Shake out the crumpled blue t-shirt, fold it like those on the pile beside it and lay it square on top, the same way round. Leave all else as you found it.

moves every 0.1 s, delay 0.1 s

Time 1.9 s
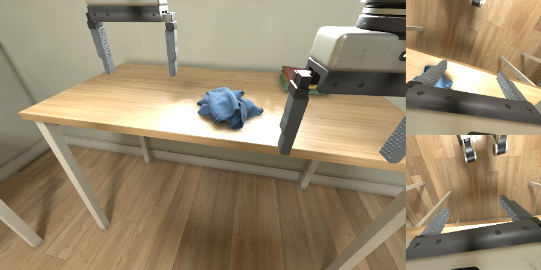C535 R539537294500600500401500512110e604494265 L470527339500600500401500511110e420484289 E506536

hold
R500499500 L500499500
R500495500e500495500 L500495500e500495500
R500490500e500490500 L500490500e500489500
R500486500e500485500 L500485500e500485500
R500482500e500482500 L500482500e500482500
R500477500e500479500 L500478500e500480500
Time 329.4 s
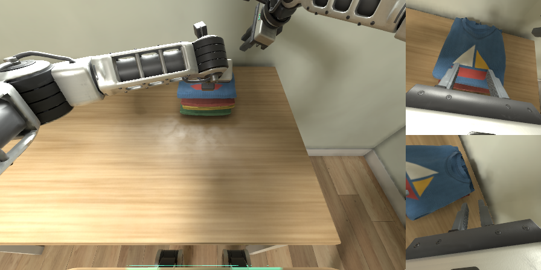C554 R530578395468580550519453586023e583525305 L502590368500574567600500499045e434549307 E500554

hold
hold
L500500500
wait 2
L500504504
L500508507
L501506505
hold
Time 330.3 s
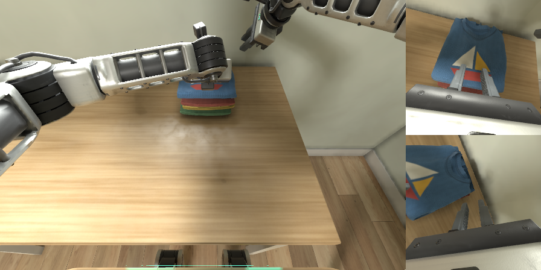C554 R530578395468580550519453586023e583525305 L502592370500574567600500499033e435549306 E500554

hold
hold
L499501501
L500504501
L500506500
L500506499
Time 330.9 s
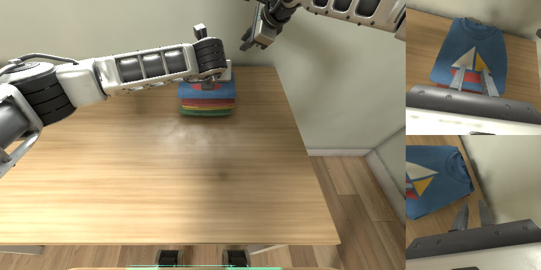C554 R530578395468580550519453586023e583525305 L502593370500574567600500499033e435550306 E500554

L500506500
L500506500
L500505500
L500504500
L500504500
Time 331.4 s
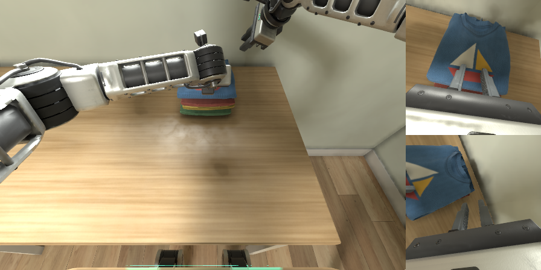C554 R530578395468580550519453586023e583525305 L502596370500574567600500499033e435551306 E500554

L500504500
L500504500
L500504500
L500504500
L500504500
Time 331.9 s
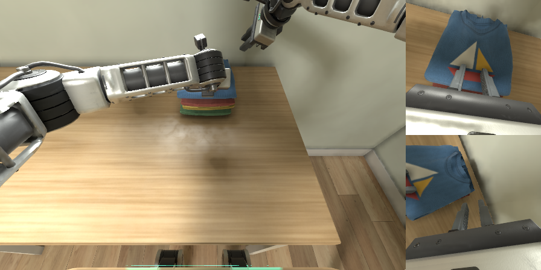C554 R530578395468580550519453586023e583525305 L502598370500574567600500499033e435552305 E500554

L500504500
L500504500
L500505500
L500505500
L500505500
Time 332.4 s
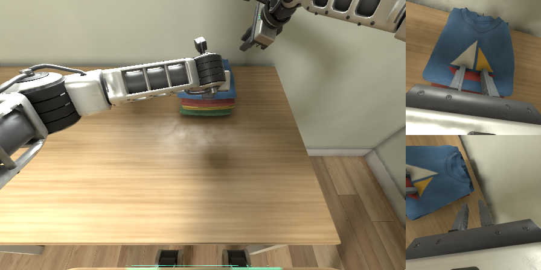C554 R530578395468580550519453586023e583525305 L502600370500574567600500499033e435553305 E500554

L500506500
L500500500500500500500
hold
L500502500499500500500
L500502500
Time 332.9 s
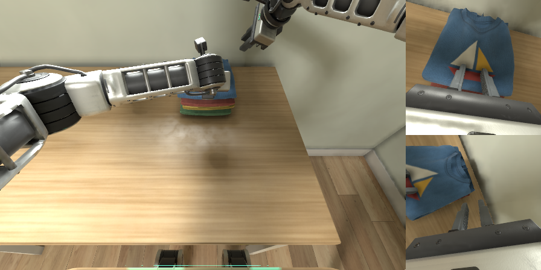C554 R530578395468580550519453586023e583525305 L502599370501574567600500499032e435553305 E500554

hold
hold
L499495500
L499488500499500500508
L499482503
L499480507498500500517
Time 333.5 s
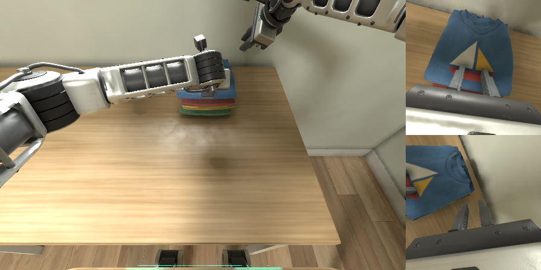C554 R530578395468580550519453586023e583525305 L502596370501575566600500499040e435551306 E500554

L500484516497500500500
L500488524496500500514
L500495526495500500500
L499501525495500500507
L500505520
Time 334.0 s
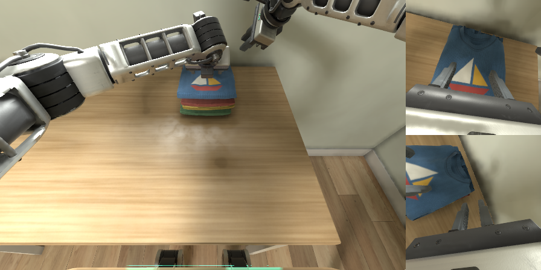C554 R530578395468580550519453586023e583525305 L501590381500579561600500499079e442546308 E500554

L500506514498500500500
L500504507
hold
hold
hold
L500503500
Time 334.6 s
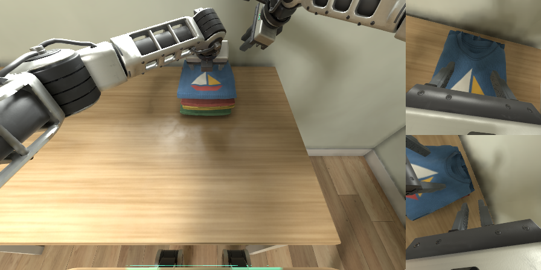C554 R530578395468580550519453586023e583525305 L501592386500581559600500499079e445545308 E500554

L500505500
L500506500
L500506500
L500506500
L500505500
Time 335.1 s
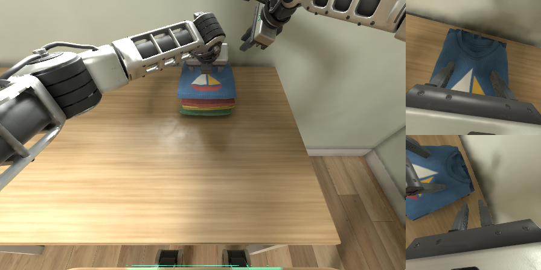C554 R530578395468580550519453586023e583525305 L501594386500581559600500499079e446546308 E500554

L500504500
L500504500
L500504500
L500504500
L500504500
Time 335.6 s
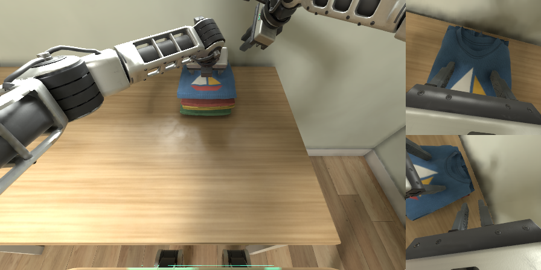C554 R530578395468580550519453586023e583525305 L501597386500581559600500499079e446548307 E500554

L500504500
L500504500
L500504500
L500504500
L500505500
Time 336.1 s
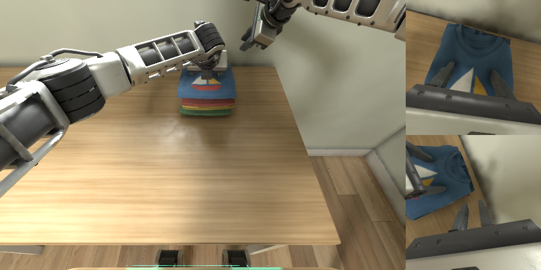C554 R530578395468580550519453586023e583525305 L501599386500581559600500499079e447549307 E500554

L500505500
L500505500
L500506500
L500500500
hold
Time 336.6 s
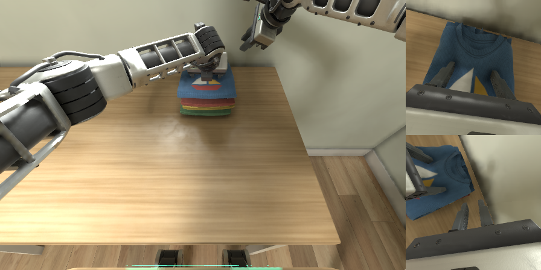C554 R530578395468580550519453586023e583525305 L502600386500581559600500499079e447549307 E500554

hold
hold
hold
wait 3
L500495500
L500489501499501499500
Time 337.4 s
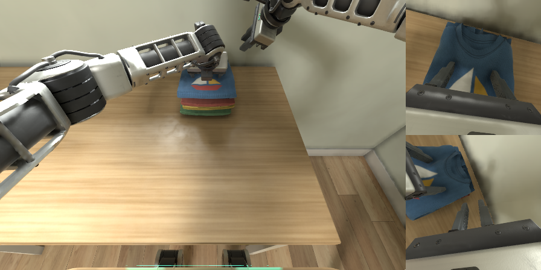C554 R530578395468580550519453586023e583525305 L502599386500581559600500499079e447548307 E500554

L500481501
L499476500500501499507
L499475497499501499500
L496477494498501498506
L492478491497502497500
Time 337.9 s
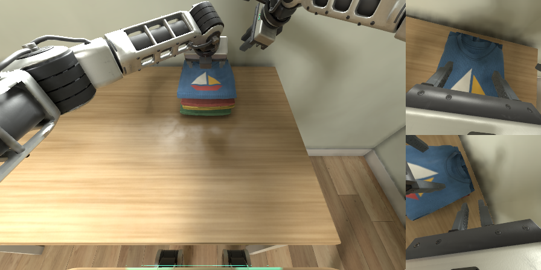C554 R530578395468580550519453586023e583525305 L501587385504582557600498497091e442543308 E500554

L489479488497502497505
L487480485498502498500
L486483483497501498503
L486487484497501498500
L489492488
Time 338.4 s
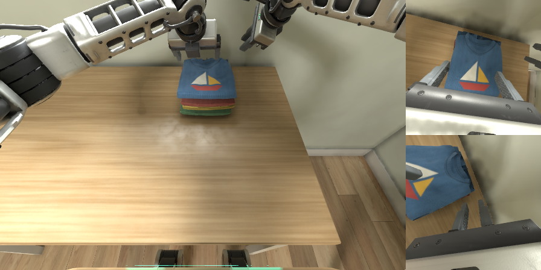C554 R530578395468580550519453586023e583525305 L494577377509584553600493494099e429541308 E500554

L494496494
hold
hold
hold
hold
R502499491499500500505 L496500493499501499500
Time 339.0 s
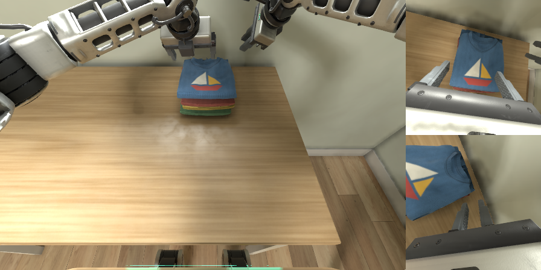C554 R530578395468580550519453586023e583525305 L492576375509585552600493494099e427541307 E500554

R505498481499500499516 L491499486499501499503
R509496471498499498500 L485497479499500499500
R510495464497499498511 L481496473498500499500
R511495461497499498500 L479497471498501499500
R511495460497499498511 L479497471498501499500
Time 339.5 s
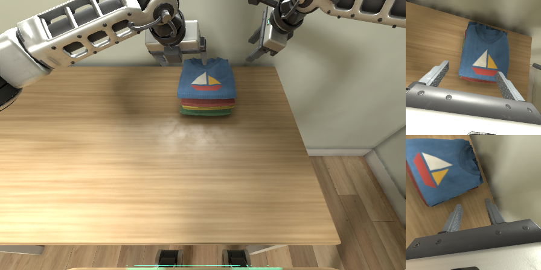C554 R534576381469583547517456588050e593521299 L485574365512586550599490493102e418542304 E500554

R512495460497499498500 L480497471497500499500
R512496460497499498511 L480496470497501499503
R511496460496500498500e522492478 L479496470498501499500
R511495460496500498511e520492478 L479497471498501499500
R511495460497499498500e519494477 L479497471497500499500
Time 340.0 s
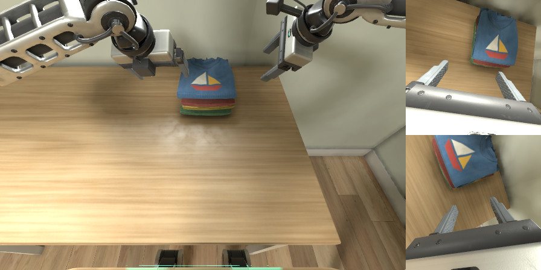C554 R541573357472586542514460591082e609516285 L472572347515587547599488492105e400542294 E500554

R512496460497499498511 L479496471497500499503
R512496460496499498500 L480496471498501499500
R511495460496499498511 L480497471498501499500
R511495460497499498500 L479497471497501499500
R511495461497499498506 L480496472497501499500
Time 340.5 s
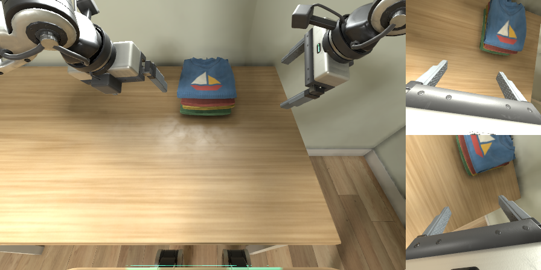C554 R547571337474589538512464593104e617516274 L462570332517588544599485491108e389541285 E500554

R510496469497499498500 L484497477498500499500
R507498478 L489499484
R503499488 L494499492499500500500
hold
R500500500499500500500
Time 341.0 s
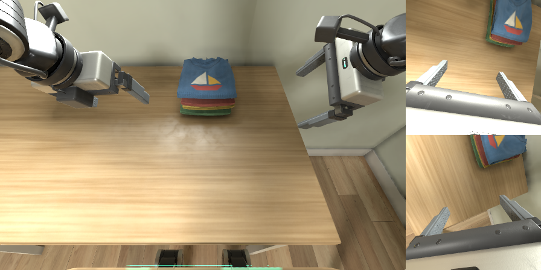C554 R550569324476590535510466594110e623518264 L455569323518589541598484491108e380539275 E500554

hold
hold
hold
hold
hold
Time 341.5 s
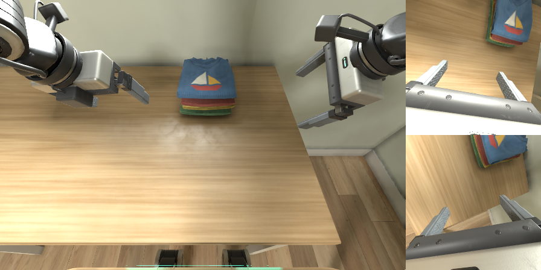C554 R550569324476591535510467594110e623518264 L455569323518589541598484491108e381539275 E500554

hold
hold
hold
hold
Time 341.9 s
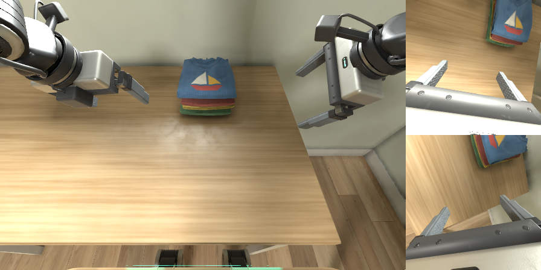C554 R550569324476591535510467594110e623518264 L455569323518589541598484491108e381539275 E500554

hold
hold
hold
hold
hold
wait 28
done
